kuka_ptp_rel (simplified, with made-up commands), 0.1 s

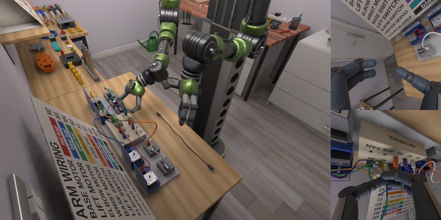R joints -45 -6 80 -70 -58 -24, 502 25 903, 71 38 -59, -50 86 -5, 0, tips 0 -7 129, 12 0 128, -12 12 131. L joints 7 -17 129 -2 -97 45, 445 333 1067, 57 55 -61, -29 -56 -77, 37, tips 0 27 129, 12 -26 131, -12 -27 130. Torso joints 795. Base. Camera 721 608 1502, -43 -57 -70, -81 59 2

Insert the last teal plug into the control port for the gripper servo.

R: PTP_REL {A1 0.06, A2 0.38, A3 -1.49, A4 -0.98, A5 0.32, A6 1.11}
R: SET_thumb({thumb_x 0.0, thumb_y -3.9, thumb_z 3.5})
R: SET_index({index_x 0.0, index_y 2.5, index_z 1.9})
R: SET_middle({middle_x 0.0, middle_y 2.7, middle_z 1.6})
L: GRIP(36.6)
